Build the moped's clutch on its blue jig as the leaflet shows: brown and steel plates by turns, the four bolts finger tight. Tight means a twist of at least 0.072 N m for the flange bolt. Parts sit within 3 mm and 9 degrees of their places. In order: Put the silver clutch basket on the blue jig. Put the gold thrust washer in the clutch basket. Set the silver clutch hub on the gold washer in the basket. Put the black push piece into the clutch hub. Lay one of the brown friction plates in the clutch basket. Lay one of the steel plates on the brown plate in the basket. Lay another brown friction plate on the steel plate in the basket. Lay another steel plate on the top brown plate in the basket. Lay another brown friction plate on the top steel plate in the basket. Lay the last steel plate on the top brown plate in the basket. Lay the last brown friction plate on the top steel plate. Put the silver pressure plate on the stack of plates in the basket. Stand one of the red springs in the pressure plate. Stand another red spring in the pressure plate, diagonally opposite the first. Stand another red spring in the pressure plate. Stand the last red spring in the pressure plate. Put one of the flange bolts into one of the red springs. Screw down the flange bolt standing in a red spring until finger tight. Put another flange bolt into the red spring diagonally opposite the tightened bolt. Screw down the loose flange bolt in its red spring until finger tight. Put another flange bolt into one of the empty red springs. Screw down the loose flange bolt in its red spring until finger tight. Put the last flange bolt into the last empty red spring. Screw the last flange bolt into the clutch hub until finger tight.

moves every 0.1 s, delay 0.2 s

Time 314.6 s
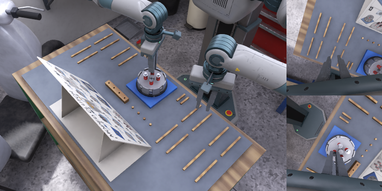C554 R507703431500600500460500408015e448642491 L550691376500600500405500531024e629636348

R500499502499477500500
R500499502499455500500
R500499501500437500500
R500499501500429500500
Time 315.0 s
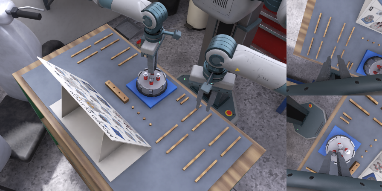C554 R507703431500600500471500404020e448642491 L550691376500600500405500531024e629636348

R501499501500427500500
R501500501500426500500
R500500501500426500500
R500499501500425500500
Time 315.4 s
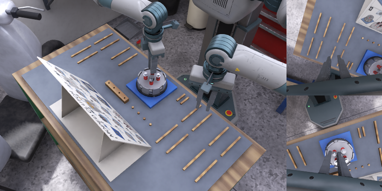C554 R507703431500600500546500411020e448640491 L550691376500600500405500531024e629636348

R500499501499426500500e499493501
R500499501499426500500
R500499501500426500500
R500499502500425500500
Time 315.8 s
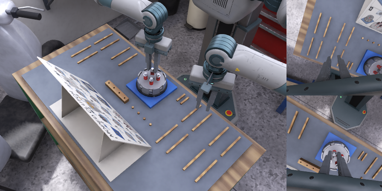C554 R507703431500600500597500474020e447638491 L550691376500600500405500531024e629636348

R500499502500425500500
R500499501500425500500
R500499501500426500500
R501499501500426500500
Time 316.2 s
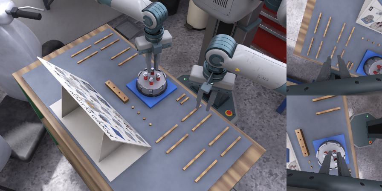C554 R507703431500600500584500554020e447636491 L550691376500600500405500531024e629636348

R501499502500426500500
R501499502500425500500
R500499502500425500500e499493501
R500499502500425500500
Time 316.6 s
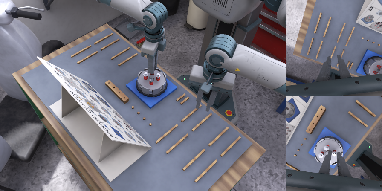C554 R508703431500600500517500599020e447635491 L550691376500600500405500531024e629636348

R500499502500426500500
R500500501500426500500
R500499501500426500500
R500499501500426500500
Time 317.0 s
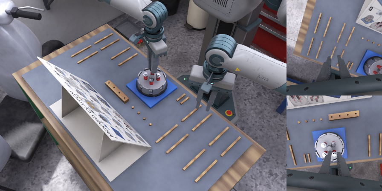C554 R508703431500600500438500579020e447633491 L550691376500600500405500531024e630635348

R500499501500427501500
R500500501500444501500
R500499501500466500480
hold
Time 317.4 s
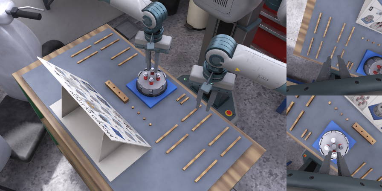C554 R508703431500600500400500509020e447632490 L550691376500600500405500531024e630635348

hold
R500499502
R500499502500502500500
R500499502500519500500
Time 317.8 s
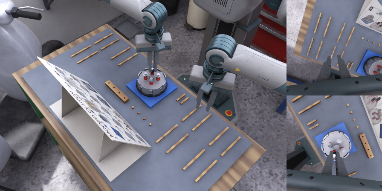C554 R508703431500600500401500489010e447632491 L550691376500600500405500531024e630635348

R500499502500541500500
R500499502500560500500
R500499502500570500500e499502501
R501499502500573500500
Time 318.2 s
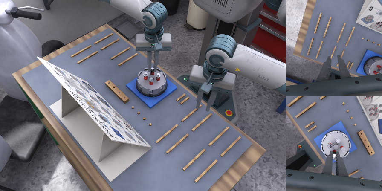C554 R508703431500600500401500514010e447633491 L550691376500600500405500531024e630635348

R501499502500574500500
R501499502500574500500
R501499501500574500500
R501499501499575500500
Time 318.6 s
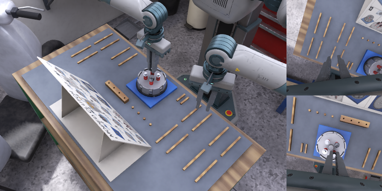C554 R507703431500600500442500582010e447633490 L550691376500600500405500531024e629636348

R501499501499575500500
R501499501499575499500
R501499501499574499500e500505501
R501499501499574499500
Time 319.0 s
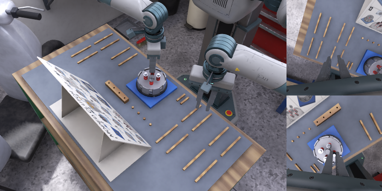C554 R507703431500600501521500598010e447635490 L550691376500600500405500531024e629636348

R501499500499574500500
R501499500499575500500
R500499500499575500500
R500499500499575500500
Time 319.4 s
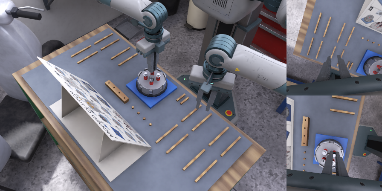C554 R507703431500600500586500550010e447637490 L550691376500600500405500531024e629636348

R500500500499574500500
R500500500499574500500
R500500500499574500500e500504501
R500500500499575500500
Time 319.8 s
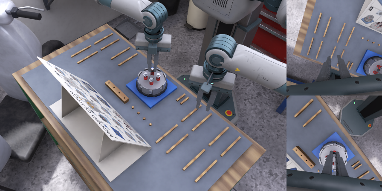C554 R508703431500600500595500470010e447639491 L550691376500600500405500531024e629636348

R500500500499575500500
R500499500500575500500
R499499501500575500500
R499499501500574500500
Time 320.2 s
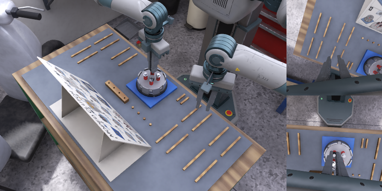C554 R508703431500600500542500409010e448641491 L550691376500600500405500531024e629636348

R500499501500560501500
R500499501500538501500
hold
hold
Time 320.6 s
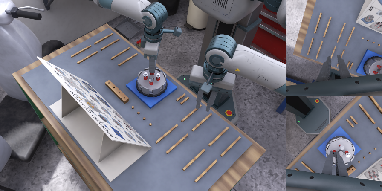C554 R508703431500600500468500405010e448643491 L550691376500600500405500531024e629636348

hold
hold
R500499502500500500514
hold
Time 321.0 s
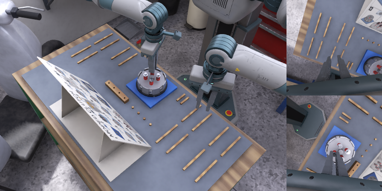C554 R508703431500600500459500409010e448643491 L550691376500600500405500531024e629636348

hold
hold
R500499501499495500500
R500499501499475500500
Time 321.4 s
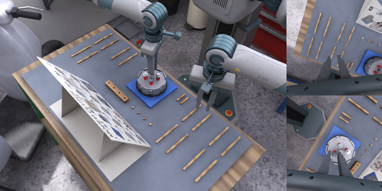C554 R508703431500600500459500409024e448643491 L550691376500600500405500531024e629636348

R500499501500453500500
R500499502500436500500
R500499501500429500500
R500499501500426500500e499492500
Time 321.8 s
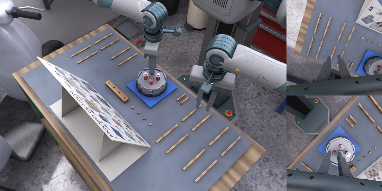C554 R507703431500600500498500400024e448642491 L550691376500600500405500531024e629636348

R500499502500426500500
R500500502500426500500
R500500502500426500500
R500499501500426500500
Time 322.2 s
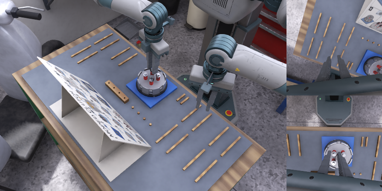C554 R507703431500600500572500431024e448640491 L550691376500600500405500531024e629636348

R500499501500425500500
R500499501500425500500
R501499502500426500500e499492500
R501499502500426500500
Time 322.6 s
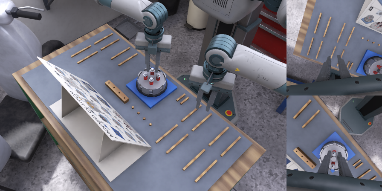C554 R507703431500600500600500507024e447638491 L550691376500600500405500531024e629636348

R500499502500426500500
R500499501500426499500
R500499501500426499500
R500499501500426500500
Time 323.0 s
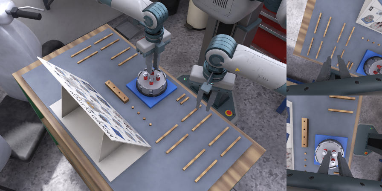C554 R508703431500600500563500578024e447636491 L550691376500600500405500531024e629636348

R500499502500425500500
R500499502500425500500e499494501
R500499502500426500500
R500500501500426500500
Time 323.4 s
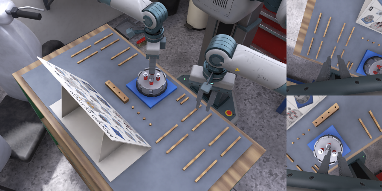C554 R508703431500600500484500599024e447635491 L550691376500600500405500531024e629636348

R500501501500426500500
R499501501500426500500
R500502502500426500500
R500503502500426500500
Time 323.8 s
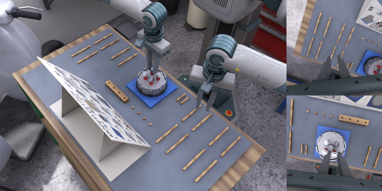C554 R508704431500600500417500556024e447633491 L550691376500600500405500531024e629636348

R500504502500425500500
R500504501500427500500
R500502501500444500500e501497498
R500501501499467500476
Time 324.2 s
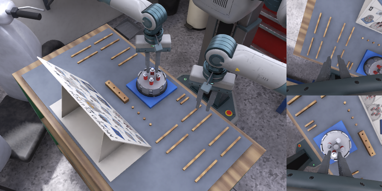C554 R507705431500600501403500476024e447633491 L550691376500600500405500531024e629636348

hold
hold
hold
R500499502500501500500
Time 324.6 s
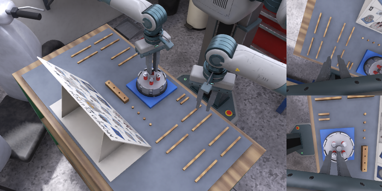C554 R507706431500600500414500450017e447632491 L550691376500600500405500531024e629636348

R500499502500519500500
R500500501500541500500
R500500501500561500500
R500500501500570500500
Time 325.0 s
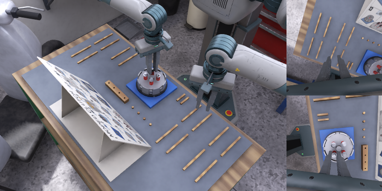C554 R507706431500600500406500465017e447633491 L550691376500600500405500531024e629636348

R500500501500573500500
R500500501500574500500
R500500502500574500500
R500500502500575500500
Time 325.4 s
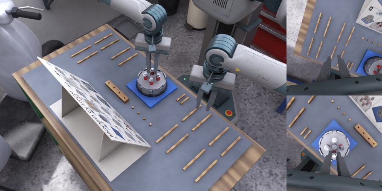C554 R507706431500600500409500542017e447635491 L550691376500600500405500531024e629636348

R500500502500575500500e499504502
R500500501500575500500
R500499501500575500500
R500499501500575500500
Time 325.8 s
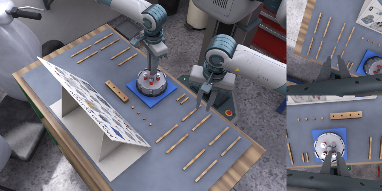C554 R507706431500600500470500595017e447636491 L550691376500600500405500531024e629636348

R499499501500575500500
R499499502500574500500
R499499502500574500500
R499500502499575500500
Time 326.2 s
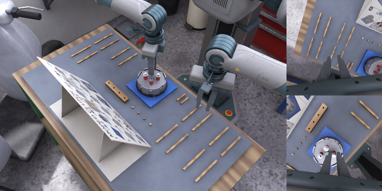C554 R507706431500600500550499586017e447638491 L550691376500600500405500531024e629636348

R499500501500575500500e500506501
R499500501500575500500
R499500501500575500500
R499500501500575501500
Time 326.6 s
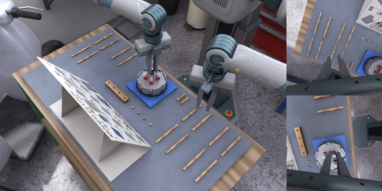C554 R507706431501600500598499521017e447641492 L550691376500600500405500531024e629636348

R499500501500575501500
R499500501500575501500
R499500501500574501500
R499500501500574501500
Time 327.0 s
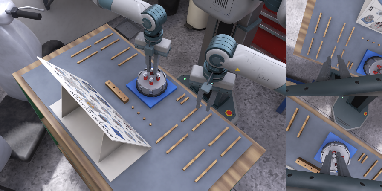C554 R507706431500600500581500441017e448643492 L550691376500600500405500531024e629636348

R499500501500575501500
R498500501500575500500e501508501
R498500502500575500500
R498500502500562500500
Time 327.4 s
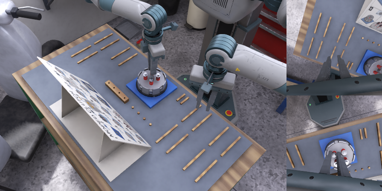C554 R507706431500600500511500401017e448647492 L550691376500600500405500531024e629636348

R498500502500541501500
hold
R499500501
hold
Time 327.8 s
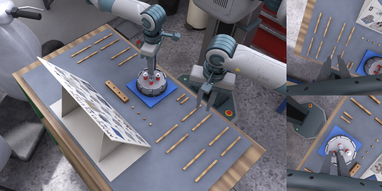C554 R507706431500600500459500409017e448648492 L550691376500600500405500531024e629636348

hold
R499500501500500501514
R499500501500500500505
hold
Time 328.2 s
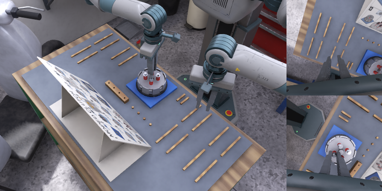C554 R507706432500600500457500410030e448648492 L550691376500600500405500531024e629636348

R500500500499500500500
R501498501
R501489501
R500478501
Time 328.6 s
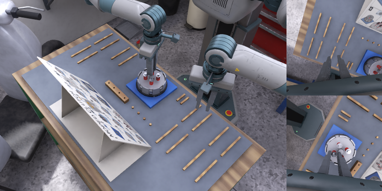C554 R507706431500600500457500410022e448649492 L550691376500600500405500531024e629636348

R497463505e496475500
R492453511e491455506
R480449524e482451525
R469452536500500500538e477454541
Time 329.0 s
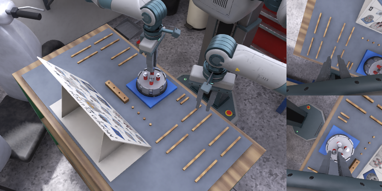C554 R506697432500600499457499410022e447641492 L550691376500600500405500531024e629636348

R465460543e477458551
R466470543e480463552
R473478535
R480485526
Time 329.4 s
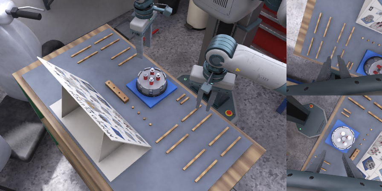C554 R496683444499600499457499410060e440627506 L550691376500600500405500531024e629636348

R489491516
R494496508501500500500
R498498504
hold
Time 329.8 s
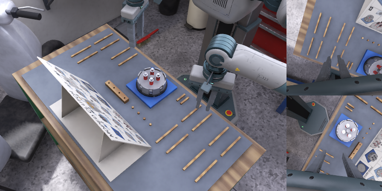C554 R491679450500600499457499410060e437623515 L550691376500600500405500531024e630636348

hold
hold
hold
hold
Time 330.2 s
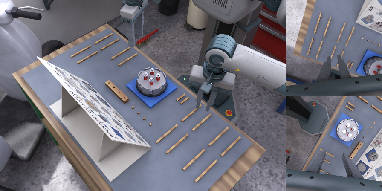C554 R490679450500600500457500410060e437623515 L550691376500600500405500531024e629636348

hold
hold
hold
hold
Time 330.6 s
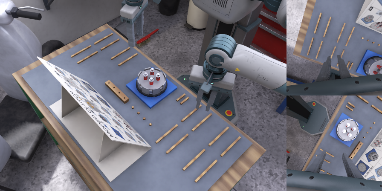C554 R490679450500600500457500410060e437623515 L550691376500600500405500531024e629636348

done
